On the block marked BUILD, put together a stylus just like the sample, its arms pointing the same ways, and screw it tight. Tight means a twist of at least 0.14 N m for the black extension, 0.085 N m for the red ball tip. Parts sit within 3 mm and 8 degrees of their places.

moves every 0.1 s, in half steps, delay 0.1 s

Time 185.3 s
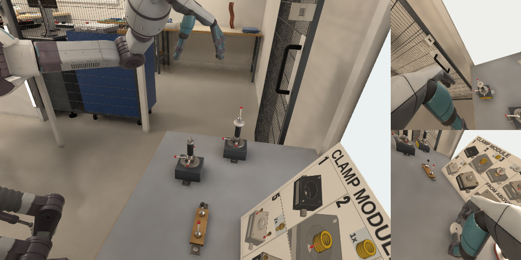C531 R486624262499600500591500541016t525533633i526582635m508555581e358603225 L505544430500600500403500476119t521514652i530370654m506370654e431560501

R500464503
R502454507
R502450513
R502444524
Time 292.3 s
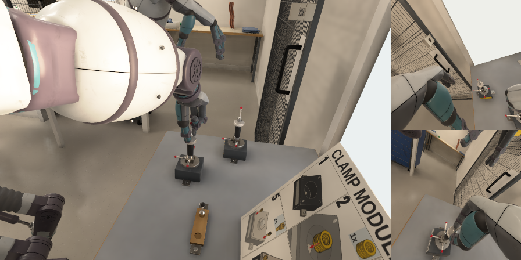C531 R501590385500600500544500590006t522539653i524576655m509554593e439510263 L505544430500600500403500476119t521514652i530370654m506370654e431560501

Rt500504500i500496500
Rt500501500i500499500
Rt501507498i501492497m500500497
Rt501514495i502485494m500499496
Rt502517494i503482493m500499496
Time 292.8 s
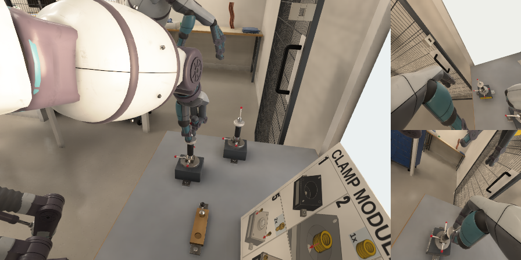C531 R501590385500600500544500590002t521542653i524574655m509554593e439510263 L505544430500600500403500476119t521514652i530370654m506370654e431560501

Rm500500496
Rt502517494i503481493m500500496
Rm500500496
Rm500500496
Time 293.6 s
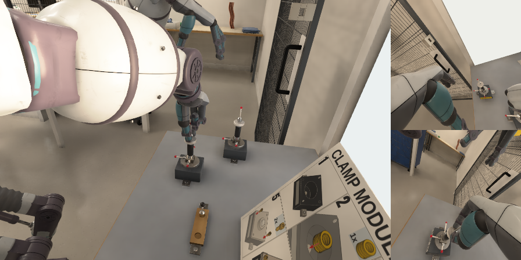C531 R501590385500600500544500590001t522542653i524573655m509554583e439510263 L505544430500600500403500476119t521514652i530370654m506370654e431560501

Rm500501498
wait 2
Rt502515495i503483494m500501500
Rt501508498i502492497m500500505
Rt500499500i500501499m500499506
Rt500496501i499504500m500499510
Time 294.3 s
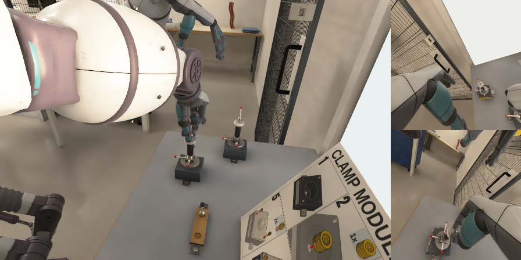C531 R501590385500600500544500590002t522542653i524574655m509555582e439510263 L505544430500600500403500476119t521514652i530370654m506370654e431560501

Rt500495501i499504501m500501506
Rm500501505
Rt500499500i500501500m500500503
R500498500
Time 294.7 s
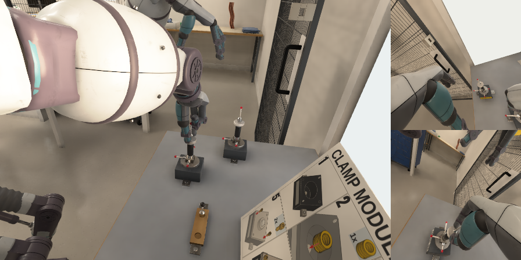C531 R501590385500600500544500590008t522538653i523578655m509555590e439510263 L505544430500600500403500476119t521514652i530370654m506370654e431560501

R499496501t500505500i501495500m500499502
Rt500506500
Ri501495500
Rt500500499i501494500
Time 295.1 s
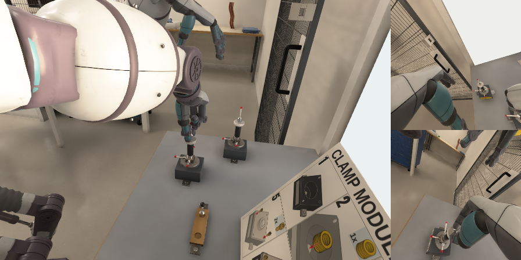C531 R500590385500600499544501590002t522541654i524574655m509554593e439510263 L505544430500600500403500476119t521514652i530370654m506370654e431560501

Rt500501500i500497500
Rt501509498i501492498m500500499
Rt502516496i502487495m500499496
Rt501513496i501490496
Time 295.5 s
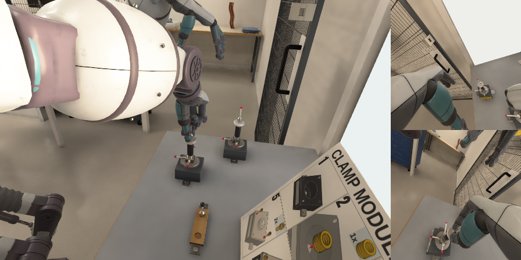C531 R500590386500600500544501590001t521541654i524572656m509554593e439510263 L505544430500600500403500476119t521514652i530370654m506370654e431560501

Rt501511497i501492497m500500496
Rt501512496i502490496m500500496
Rt501514496i502488496m500500496
Rm500500496
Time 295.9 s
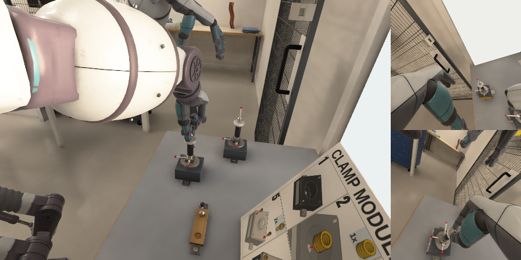C531 R500590385500600500544500590000t522543653i525571655m509554587e439510263 L505544430500600500403500476119t521514652i530370654m506370654e431560501

Rt501509498i501493498m500500496
Rm500500496
Rm500500496
Rm500501497
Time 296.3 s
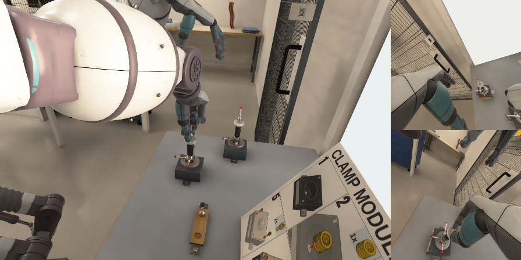C531 R500590385500600500544500590000t522543654i525571655m509554582e439510263 L505544430500600500403500476119t521514652i530370654m506370654e431560501

hold
hold
R501500499m500501499
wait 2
Rt501511497i501490497
Rt500509497i500492497
Rt501510497i501491497
Rt501512496i502489496
Rt501514496i502487496
Rt501512496i502489496
Rt501513496i502488496
Rt501515495i502486495
Rt500509497i501491497
hold
R501498499500502500500t501512496i502489496
Rt501515496i502487496
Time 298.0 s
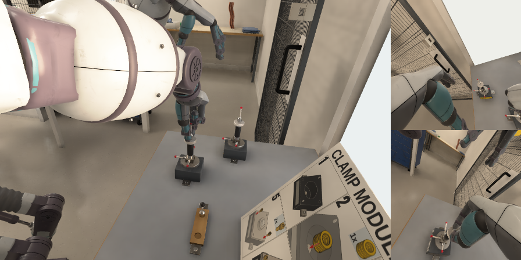C531 R500590385500600500544500590000t522543653i525571655m509555579e439510263 L505544430500600500403500476119t521514652i530370654m506370654e431560501

R501498499500504500500t501516495i502485495
R501500499500506500500t501518494i502483494
R503500500500508500500t501518494i502482493
R503500500499510499500
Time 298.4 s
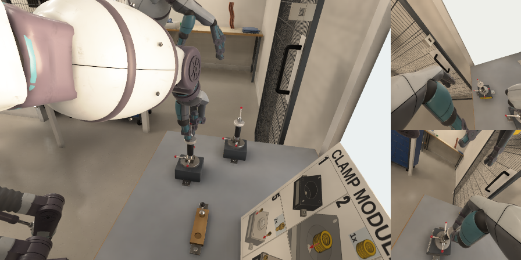C531 R500590385499600500546500589000t522544653i525572655m509555579e439509263 L505544430500600500403500476119t521514652i530370654m506370654e431560501

R503500500499510499500
R501500499499510499500
R503498497500510500500
R503498497500512500500
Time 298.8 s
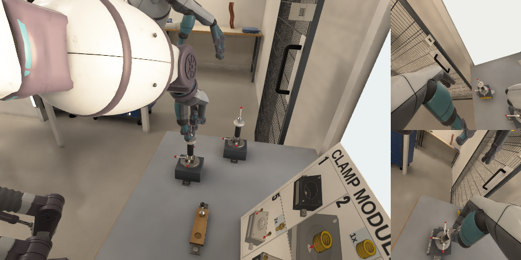C531 R500590385500600500552500585000t521544653i524571655m509555579e438507264 L505544430500600500403500476119t521514652i530370654m506370654e431560501

R501500499500512500500
R501498499499510499500
R501498499499510499500e499494501
R501498499500510500500
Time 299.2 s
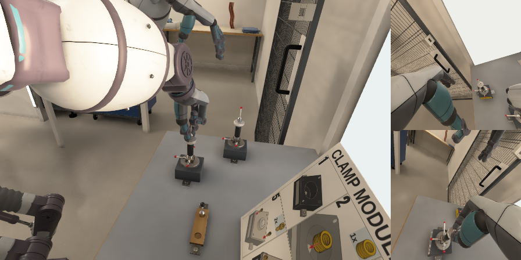C531 R500590385500600500558500581000t520544653i524571655m509555579e437504265 L505544430500600500403500476119t521514652i530370654m506370654e431560501

R501498499500512500500
R501498499500512500500t504518494
R501498499499512499500
R501498499499510499500
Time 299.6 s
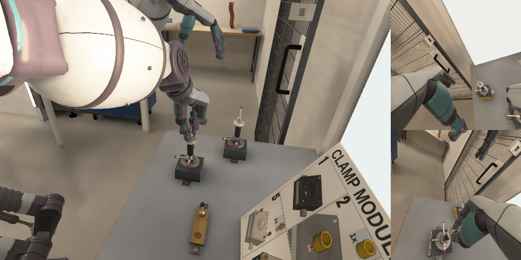C531 R500590385499600500564500577000t520544653i524571655m509555579e437503265 L505544430500600500403500476119t521514652i530370654m506370654e431560501

R501498499500510500500
R501498499500510500500
R501498499500510500500
R500498500499510499500
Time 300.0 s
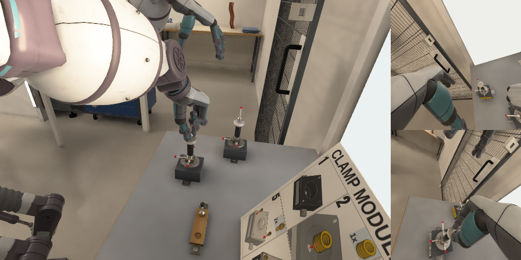C531 R500590385499600500569500573000t520544653i524571655m509555579e437501266 L505544430500600500403500476119t521514652i530370654m506370654e431560501

R500498500499512499500
R499498499499512499500t506519494i503483494
R500498497500510500500
R501498499500510500500
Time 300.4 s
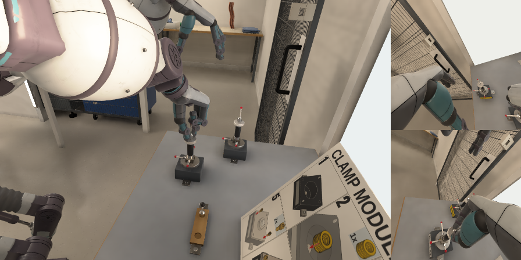C531 R500590385500600500575500567000t519544653i524571655m509555579e436499268 L505544430500600500403500476119t521514652i530370654m506370654e431560501

R500498500500510500500
R500498500500512500500
R500500500500512500500
R500500500500510500500
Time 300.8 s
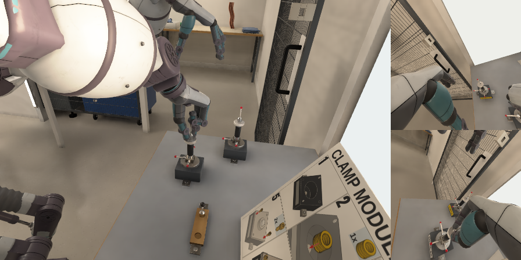C531 R500590385500600500579500561000t520544653i525571655m509555579e436498269 L505544430500600500403500476119t521514652i530370654m506370654e431560501

R501500499499510499500
R501500499499510499500
R500498500500510500500
R500498500500510500500
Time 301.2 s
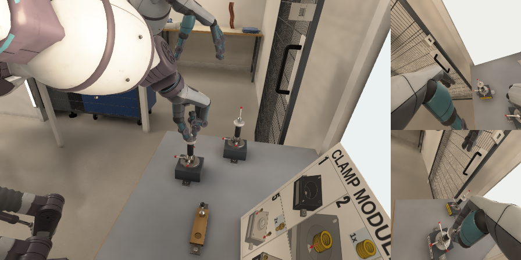C531 R500590385500600500583500556000t520544653i525571655m509555579e436496270 L505544430500600500403500476119t521514652i530370654m506370654e431560501

R501498499499510501500
R500498500499508501500t507519494
hold
R499500499500504500500
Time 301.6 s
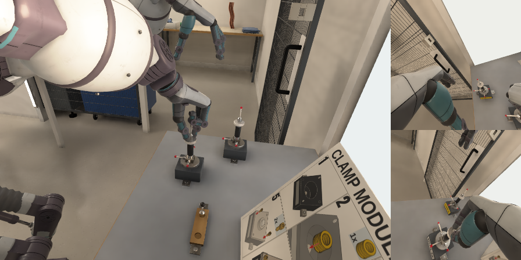C531 R500590385500600500587500550000t520544653i525571655m509555579e437495271 L505544430500600500403500476119t521514652i530370654m506370654e431560501

hold
R500498497500504500500
R501498499499506499500
R500498500499508499500
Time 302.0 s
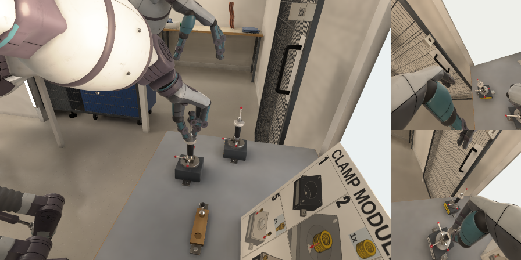C531 R500590385500600500588500548000t520544653i525571655m509555579e437495272 L505544430500600500403500476119t521514652i530370654m506370654e431560501

R500498500500508500500
R501498499500506500500
R500498497500504500500
R500498497500504500500
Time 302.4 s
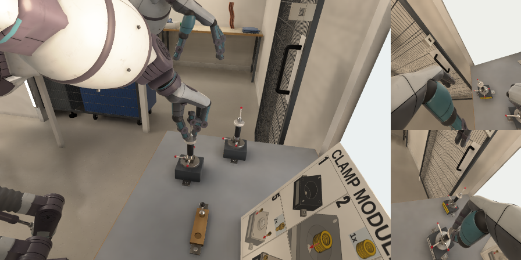C531 R500590386500600500590500544000t522544653i525571655m509555579e437494273 L505544430500600500403500476119t521514652i530370654m506370654e431560501

R501498499500504500500
R501498499500504500500
R501498499500506500500
R501498499500508500500
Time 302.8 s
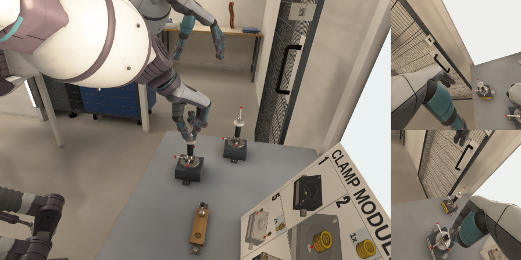C531 R500590386500600500591500542000t522544653i525571655m509555579e437494273 L505544430500600500403500476119t521514652i530370654m506370654e431560501

R500498497500510500500
R500498497500510500500
R500498497499510499500
R499498499499508499500
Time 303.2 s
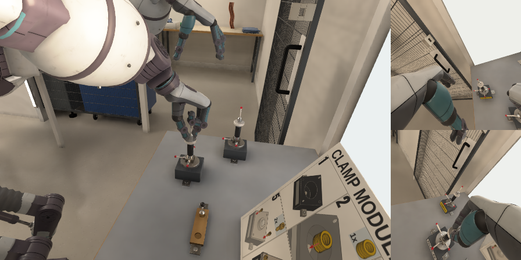C531 R500590385500600500593500537000t523545653i525571655m509555579e437493274 L505544430500600500403500476119t521514652i530370654m506370654e431560501

hold
R500498497500502500500
hold
hold
R500500500
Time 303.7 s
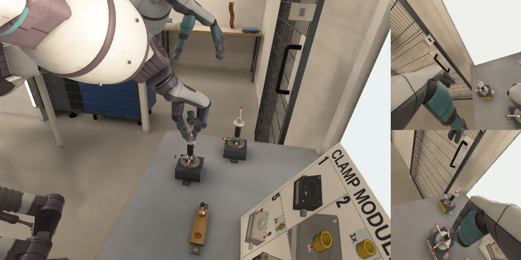C531 R500590386500600500594500533000t524545653i525571655m509555579e437492276 L505544430500600500403500476119t521514652i530370654m506370654e431560501

hold
hold
hold
R500500500t501517494
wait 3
Rt502516494i502484494
Rt501508498i501492498
Rt500499500i501500500
Ri500501500
hold
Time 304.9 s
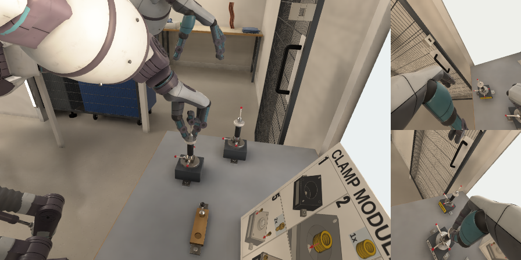C531 R500590386500600500595500533001t523543653i525572655m509555579e438492276 L505544430500600500403500476119t521514652i530370654m506370654e431560501

Rt500500499i499500500
Rt500499500i500501500
Rt500495500i500505500m500500501
Rt499494500i499506499m500499506
Rt499496500m500499505
Rt499500500i500501500m500499509
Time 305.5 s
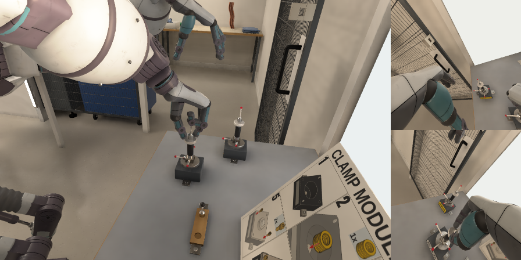C531 R500590386500600500595500533008t523538653i524578655m509555582e438492276 L505544430500600500403500476119t521514652i530370654m506370654e431560501

R501500499500496500500t499500500i500501500m500501506
R503500497500488500500t499499500m499501507
R503500497500478500500t499498500i499502500m499502507
R501498499500470500500i500501500m499501506
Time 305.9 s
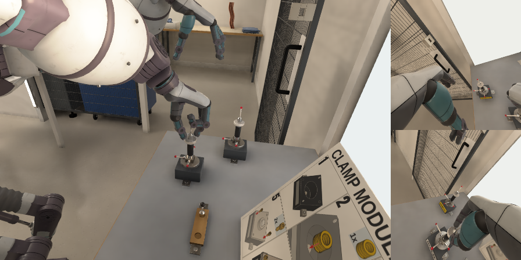C531 R500589385500600500593500536009t522538653i524579654m509555589e437492275 L505544430500600500403500476119t521514652i530370654m506370654e431560501

R500498500500466500500t500498500i500502500m500500504
R500498500501464501500t500499500i500501500m500499500
R500500500501462501500t500498500i499502500
R501498501501462501500t500499500i499501500
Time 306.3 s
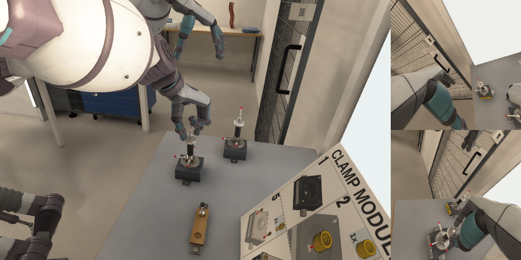C531 R500589385500600500581500558012t521535653i523581655m508555594e436495270 L505544430500600500403500476119t521514652i530370654m506370654e431560501

R501498501500462500500t500498500i499502500
R500498500500462500500
R500498500501462501500
R500500500501464501500i500501500
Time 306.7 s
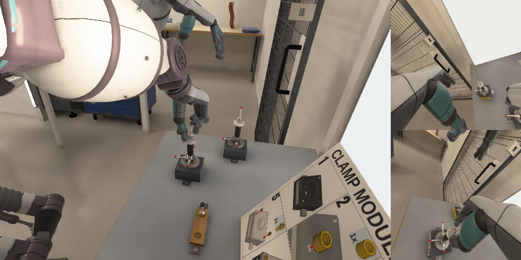C531 R500589385501600499565500576014t521534653i523582655m508555593e436500267 L505544430500600500403500476119t521514652i530370654m506370654e431560501

R500500500501462501500
R500502500500462500500
R501500499500462500500
R500502500501464501500
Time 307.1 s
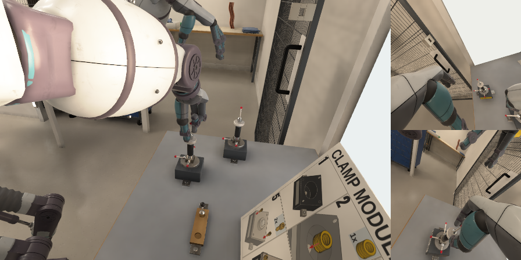C531 R500589385501600500541500591015t521533653i523583655m508555593e439508263 L505544430500600500403500476119t521514652i530370654m506370654e431560501

R501502499500464503500i500499500
R501502499499462501500i500501500
R501500501500462500500t501501500i499500500
R501502501500462500500t501505499i500497499m500500498
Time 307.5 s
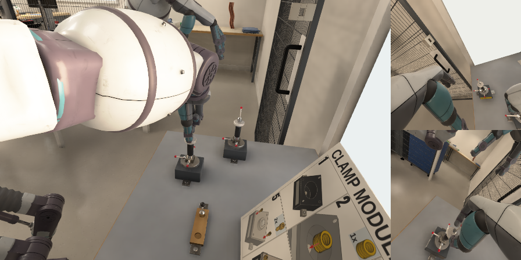C531 R500589385500600500516500599015t521533653i523583655m508555593e442516263 L505544430500600500403500476119t521514652i530370654m506370654e431560501

R500502500500462503500t500502500i500499500m500500499
R500502500499462501500t500501500
R501502501500464500500t500505499i500496499m500500499
R501502501500464500500t500500501i500500501m500500501
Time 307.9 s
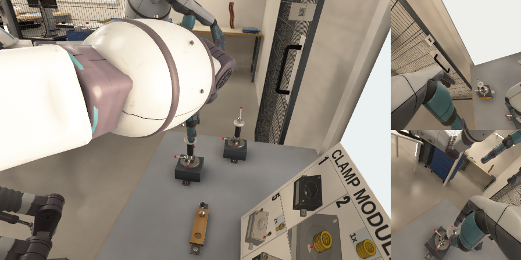C531 R500589385500600500493500600012t522536653i523582654m508555592e446522265 L505544430500600500403500476119t521514652i530370654m506370654e431560501

R500504500499468501500t500501501i500498501
R500504500499474501500t500502500i500498500m501500500
R501502501499484501500t501511497i502489497m500500496
R500500500t500500499i500499500m500500501
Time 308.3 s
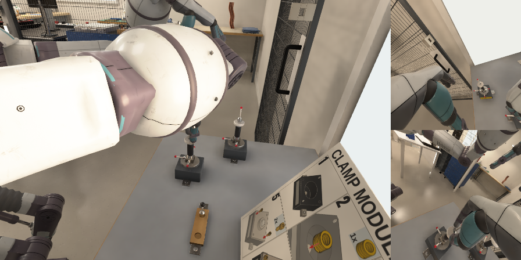C531 R501590385500600500471500596009t522538654i523579655m508554593e450525269 L505544430500600500403500476119t521514652i530370654m506370654e431560501

Rt499497501m500500502
R499500501500500500500t499495501
R500500500t500498501
hold
hold
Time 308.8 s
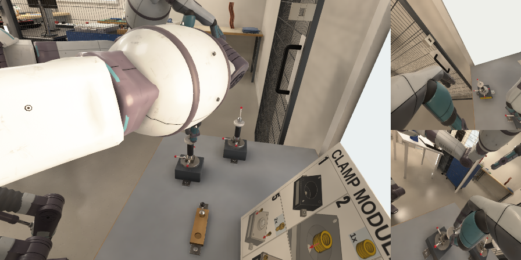C531 R500590385500600500468500595009t521537653i523578655m509554593e451525270 L505544430500600500403500476119t521514652i530370654m506370654e431560501

R500500500
hold
Rt500502500i500499500
Rt500505499i500496499m500500499
R503500500t500503500i500498500
Rt500505500i501496500
Rt500504500i501497500
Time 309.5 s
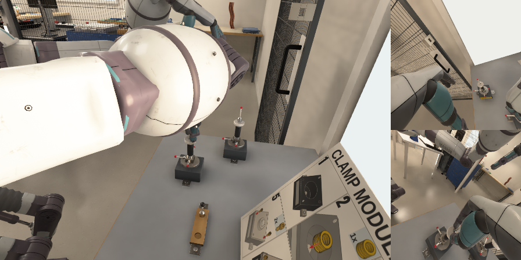C531 R501590385500600500468500595005t522540653i524576655m509555593e451525270 L505544430500600500403500476119t521514652i530370654m506370654e431560501

Rt500505500i501495500m500500501
Rt500502499i500499499
Rt501509497i501492497m500500498
Rt501516495i502486495m500499496
Rt502519493i503482494
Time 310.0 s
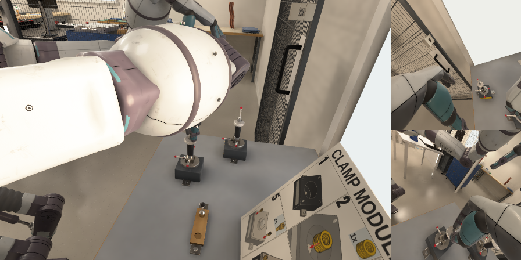C531 R501590385500600500468500595001t522543653i524573654m509555593e451525270 L505544430500600500403500476119t521514652i530370654m506370654e431560501

Ri503483494m500500496
Rm500500496
Rt502518494m500500496
Rm500500496
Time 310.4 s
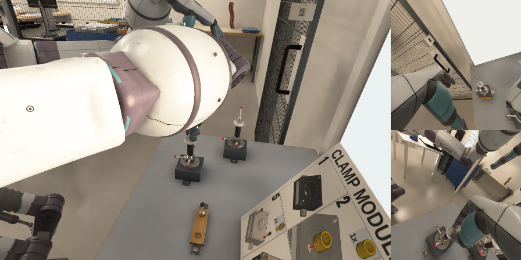C531 R501590385500600500468500595000t521544653i525572654m509554587e451525270 L505544430500600500403500476119t521514652i530370654m506370654e431560501

hold
Rm500500496
hold
Rm500500497
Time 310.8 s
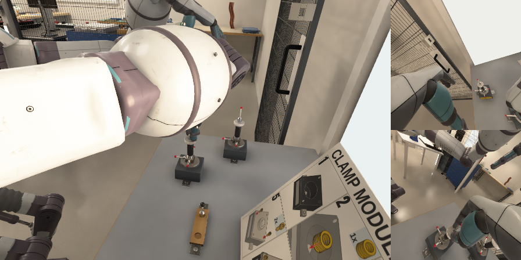C531 R501590385500600500468500595000t521544653i525572654m509554583e451525270 L505544430500600500403500476119t521514652i530370654m506370654e431560501

hold
Rt503518494m500501498
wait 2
R500500500500502500500
R499498499500504500500
